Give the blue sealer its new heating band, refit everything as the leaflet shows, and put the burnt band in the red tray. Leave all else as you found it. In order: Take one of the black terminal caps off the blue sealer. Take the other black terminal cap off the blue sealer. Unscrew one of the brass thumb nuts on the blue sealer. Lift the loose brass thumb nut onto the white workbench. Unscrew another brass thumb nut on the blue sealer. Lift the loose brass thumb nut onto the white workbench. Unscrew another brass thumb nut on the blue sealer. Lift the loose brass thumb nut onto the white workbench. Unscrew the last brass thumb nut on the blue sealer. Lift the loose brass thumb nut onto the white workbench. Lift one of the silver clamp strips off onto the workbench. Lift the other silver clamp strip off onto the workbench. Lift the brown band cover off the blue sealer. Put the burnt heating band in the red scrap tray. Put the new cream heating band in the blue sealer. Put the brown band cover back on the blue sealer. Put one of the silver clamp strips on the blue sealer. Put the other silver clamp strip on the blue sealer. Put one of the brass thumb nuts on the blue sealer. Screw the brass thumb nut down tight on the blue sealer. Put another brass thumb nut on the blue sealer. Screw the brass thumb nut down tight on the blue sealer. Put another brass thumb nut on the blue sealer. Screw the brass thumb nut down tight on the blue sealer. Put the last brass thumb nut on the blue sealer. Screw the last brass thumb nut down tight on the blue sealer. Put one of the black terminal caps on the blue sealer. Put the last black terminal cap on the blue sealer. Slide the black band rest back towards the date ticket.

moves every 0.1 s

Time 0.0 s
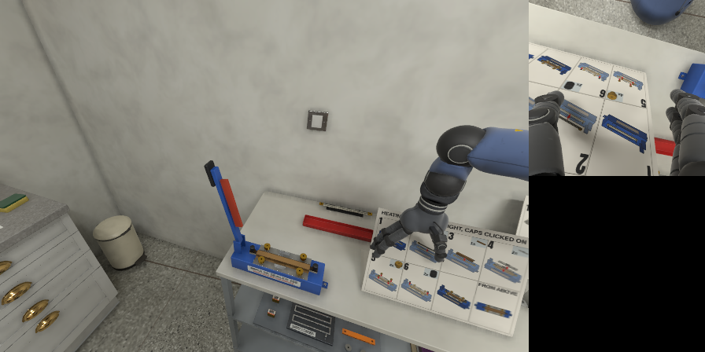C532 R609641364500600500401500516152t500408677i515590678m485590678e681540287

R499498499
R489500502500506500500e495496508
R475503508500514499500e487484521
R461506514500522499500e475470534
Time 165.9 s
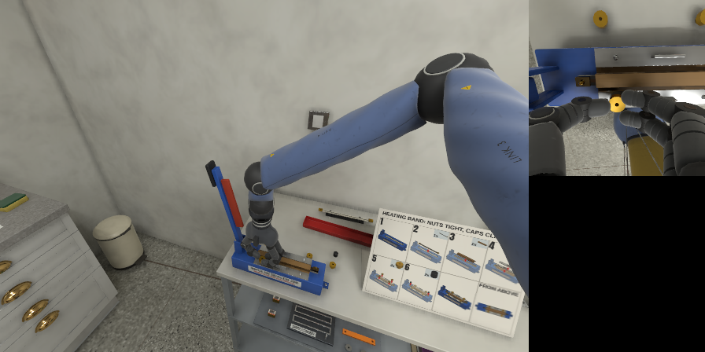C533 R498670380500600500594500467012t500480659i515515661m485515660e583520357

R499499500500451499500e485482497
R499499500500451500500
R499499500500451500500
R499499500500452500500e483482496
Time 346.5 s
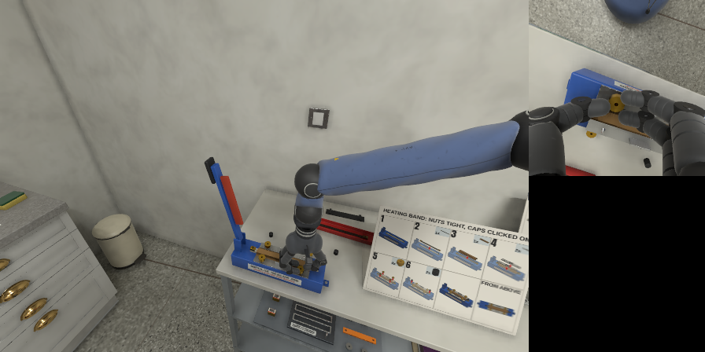C533 R531668368500600500401500513012t500480659i515514661m485513661e627540345

R500500499500546500500e504511499
R500500499500547500500
R499500498500547499500
R499500498500546500500e503511499
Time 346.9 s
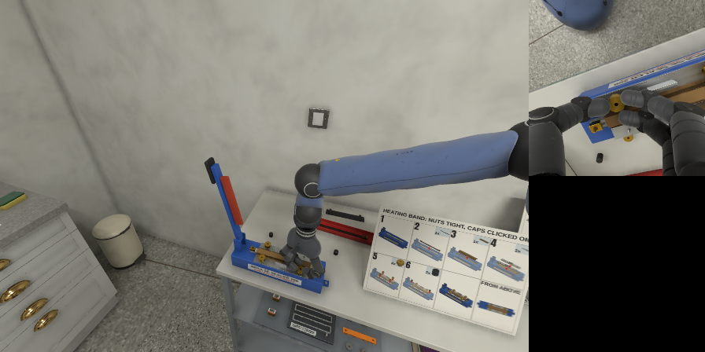C533 R531668368500600500434500575012t500479659i515514661m485513661e628545345

R499500498500545500500
R499500498500533500500
R499500498500515500500
hold
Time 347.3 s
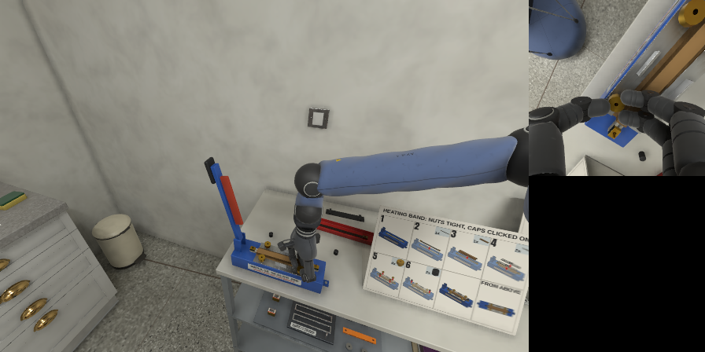C533 R531668368500600500477500597012t500480659i515514661m485513661e629548344

hold
R499500498500498500500t500506497i500495497m500495497e499494500
R499500498500496500500t500502499i500498499m500499499e498487500
R499500498500491500500t500499500i500501500m500501500e494483501
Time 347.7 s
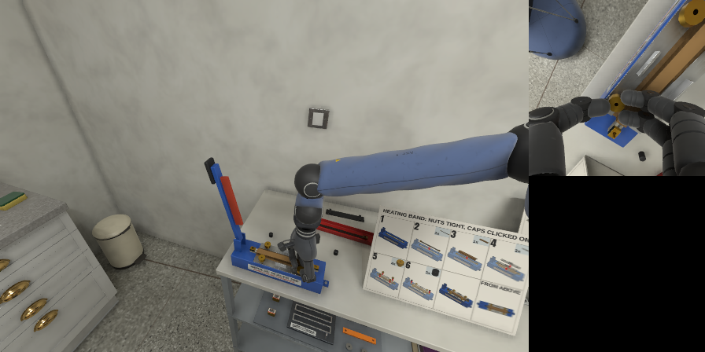C533 R531668368500600500475500597012t500480659i515514661m485513660e628545344

R499499498500484500500t500497500i500502500m500502500
R499499499500471500500t500496500i500504500m500504500e497491500
R499500499500458500500t500495500i500506500m500506500
R499499499500453499500i500508500m500509500e496490501
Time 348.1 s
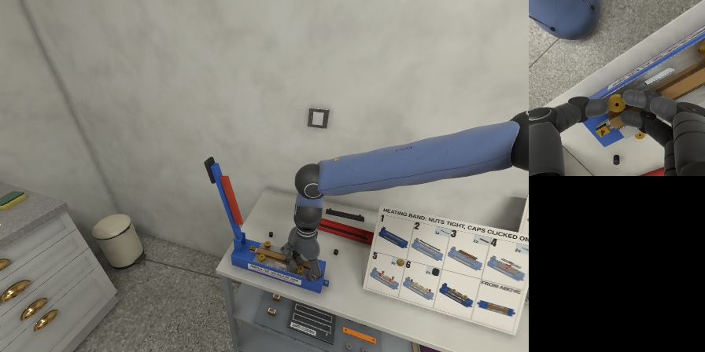C533 R531668368500600500437500577019t500476659i515518661m485517660e627539345

R499498499500453499500t500499500i500505500m500506500
R498498500500454500500i500503499e497490500
R499499499500455500500t500501500
R499499499500456500500e502500499
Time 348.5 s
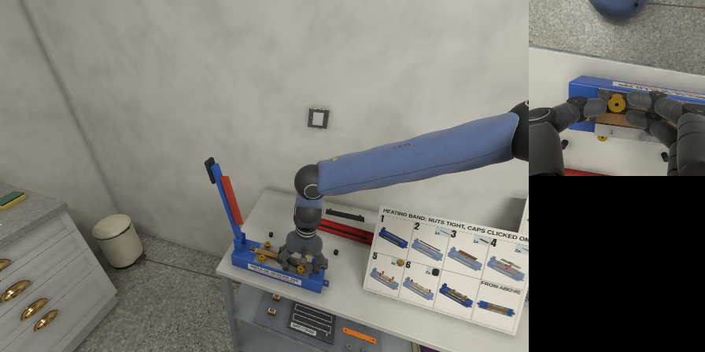C533 R531668368500600500401500517026t500475659i515523660m485523660e624535345

R499498499499455500500
R500498499500454499500
R499499500500453500500
R498499499500453500500e496490500
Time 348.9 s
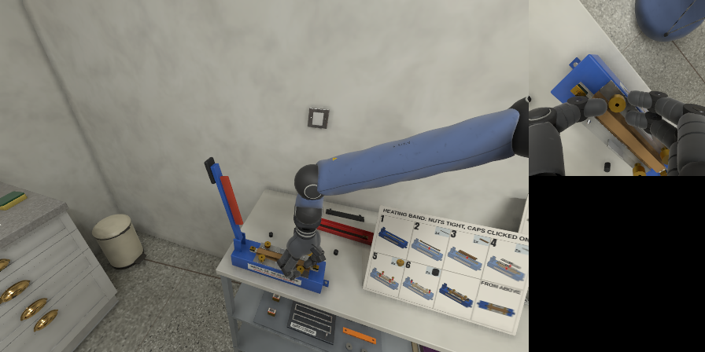C533 R531668368500600500414500448025t500475659i515523660m485523660e624533345

R499499499500453500500
R499498499500454499500
R499499499500453500500e494489500
R499499499500453500500
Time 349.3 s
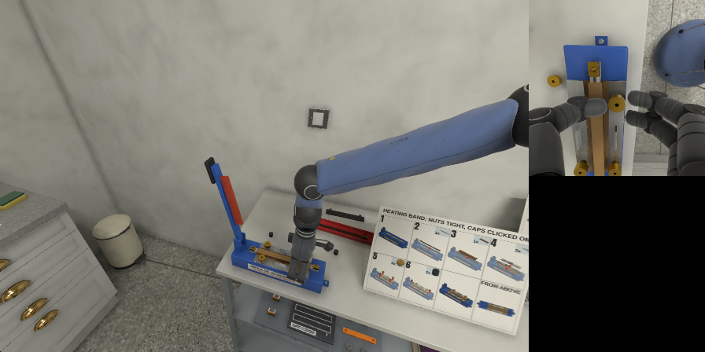C533 R531668368500600500471500404025t500475659i515523660m485523660e621527345

R499498499500454500500
R499498500500453500500e494489500
R499499500500453500500
R499499499500453500500
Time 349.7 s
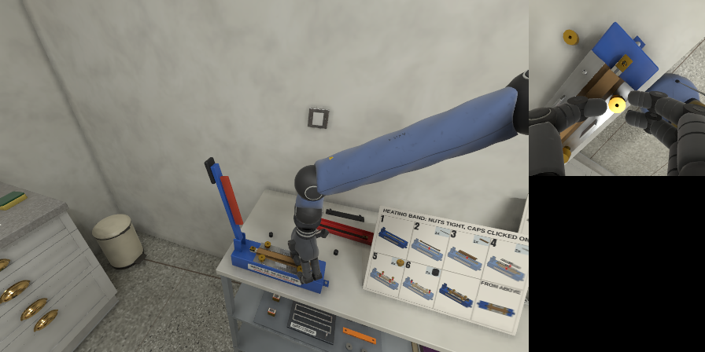C533 R531668368500600500534500406025t500475659i515523660m485523660e618522345

R499499499500454500500e492489500
R499499499500453500500
R499498499500453500500
R499498499500454500500e493488499
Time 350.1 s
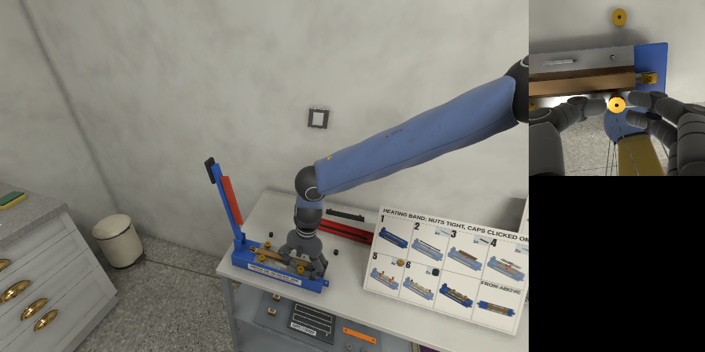C533 R531668368500600500592500460025t500475659i515523660m485523660e614516345

R499499500500453500500
R499498500500453499500
R499498499500454500500e489489500
R499499499500453500500
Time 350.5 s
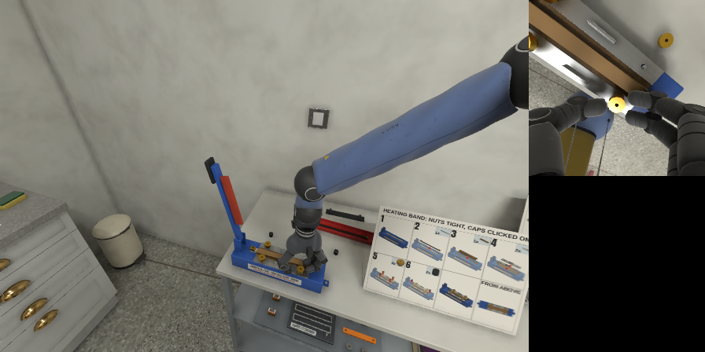C533 R531668368500600500595500532025t500475659i515523660m485523660e609510345

R499499500500453500500
R499499499500453500500e490489499
R500498499500456500500
R499498499500471500500
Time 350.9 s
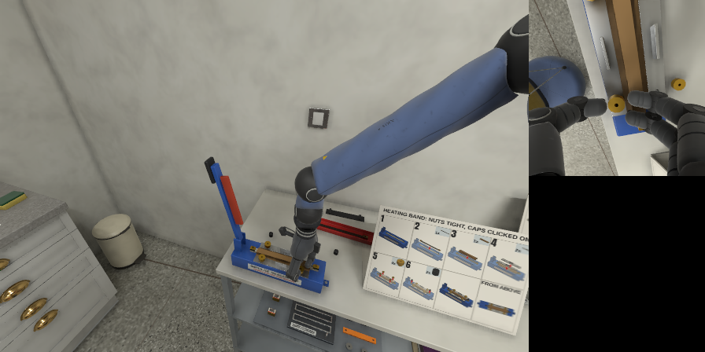C533 R531668368500600500551500586025t500475659i515523660m485523660e604504345

hold
R499499500500499500500
hold
Rt500504500i500497500m500496500
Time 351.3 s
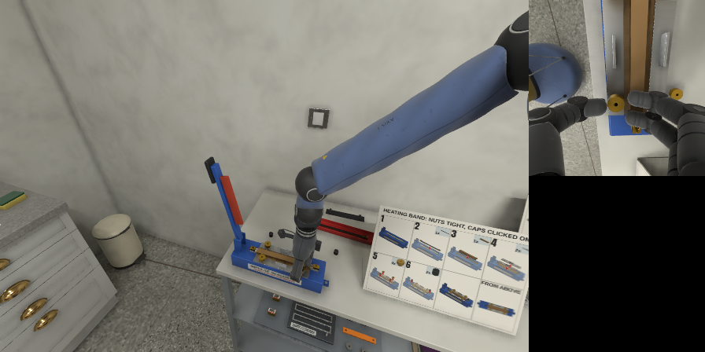C533 R531668368500600500543500590025t500475659i515523660m485523660e604504345

Rt500505500i500495500m500495500
Rt500505500m500495500
Rt500500499i500495500m500495500
Rt500498500i500495500m500495500
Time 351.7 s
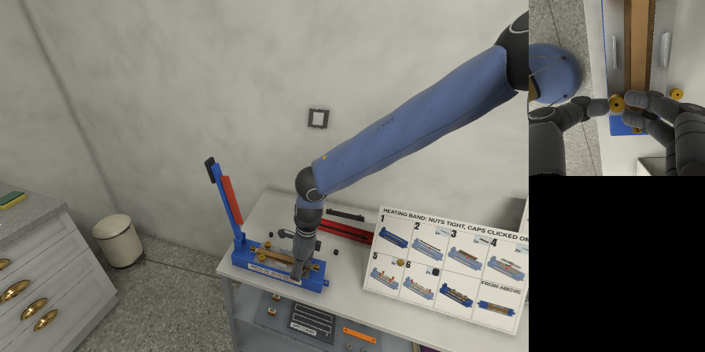C533 R531668368500600500543500590017t500479659i515518660m485518660e604504345

Ri500495500m500495500
Ri500495500m500495500
Ri500495500m500495500
Ri500495500m500498500
Rt500503499i500499499m500499499
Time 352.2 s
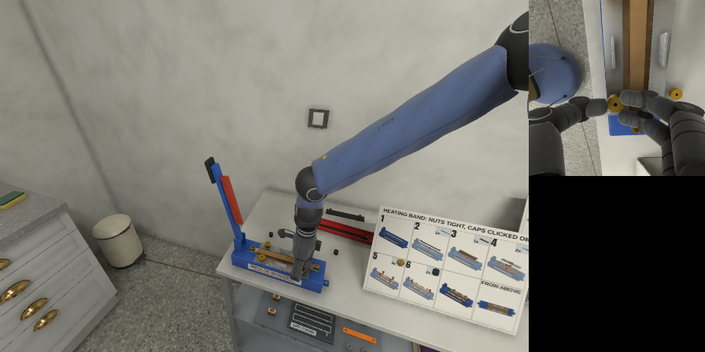C533 R531668368500600500543500590013t500477659i515513661m485512661e604503345

Rt500505498i500498498m500497498
Rt500507497i500496497m500495497
R499499498500502500500t500508496i500494496m500494496
R499499499500518500500t500507497i500495497
R499499499500537500500i500494497e509512502
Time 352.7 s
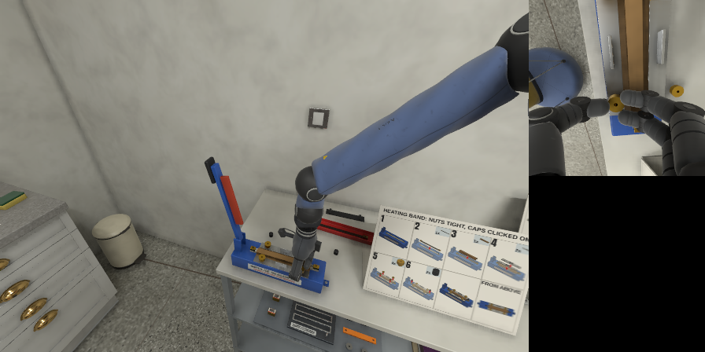C533 R531668368500600500554500584012t500479659i515514660m485513661e605505345

R499499499500546500500m500493496
R498499499500548500500t500507496
R498499499501548500500e511515501
R498499499501548500500
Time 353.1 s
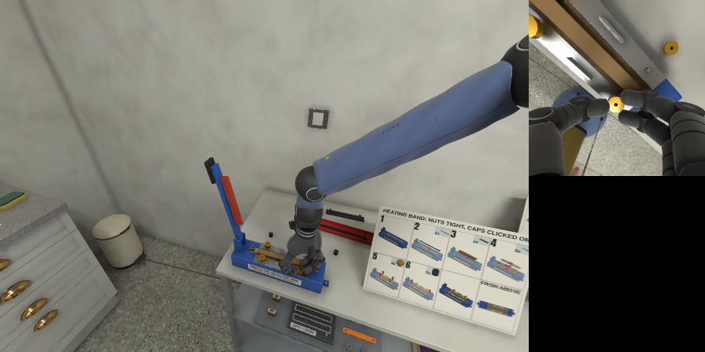C533 R531668368500600500596500527012t500479659i515514660m485513661e610511345

R498499499500548500500
R498499500500547500500e510515501
R498499500500547500500
R498499500500548500500e509514500
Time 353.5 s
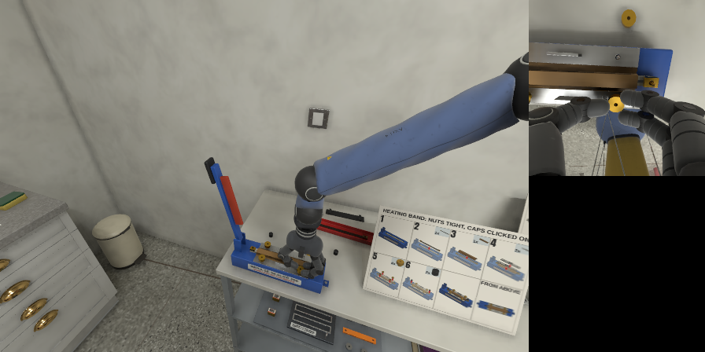C533 R531668368500600500593500464012t500479659i515514660m485513661e614517346

R498499500500548500500
R498499500500547500500
R499499500501548500500e509514500
R499499501501548500500
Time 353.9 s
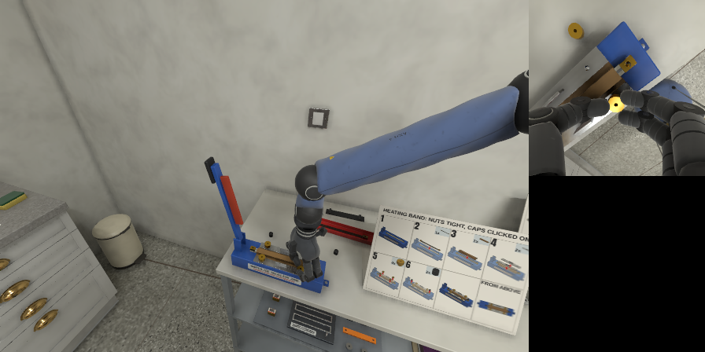C533 R531668368500600500544500410012t500479659i515514660m485513661e618522345

R499499501500547500500e507513500
R499499501500548500500
R499499501500548500500
R499499500500548500500e508513499
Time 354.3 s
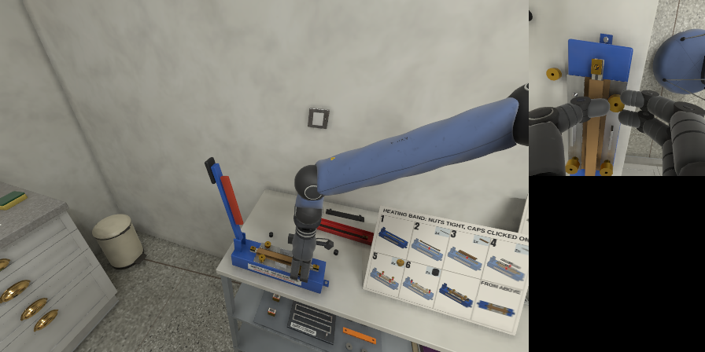C533 R531668368500600500464500407012t500479659i515514660m485513661e622528345

R499499500501547499500
R500499500501547499500
R500499500500548500500e507514499
R500499500500548500500
